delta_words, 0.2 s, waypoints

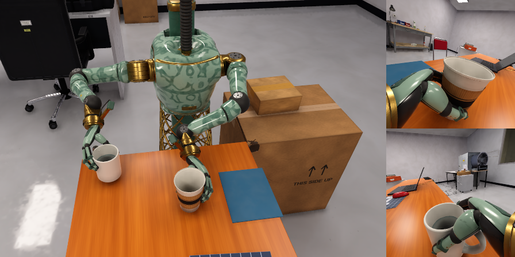R -265 665 643, 62 63 -47, -55 -8 -83, 73, tips 10 -6 104, 18 81 105, 3 79 106. L 0 701 540, -36 50 -79, -91 0 42, 62, tips 13 -2 105, 18 -77 105, 3 -76 105. Camera 740, 1 64 77, 100 -1 0

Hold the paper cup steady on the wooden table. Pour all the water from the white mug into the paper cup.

R up 21 away 1 tipaway 0 close 15t504529502i500479501m500492500 L away 1 tipaway 0 close 15t500496500i500504500m500501500
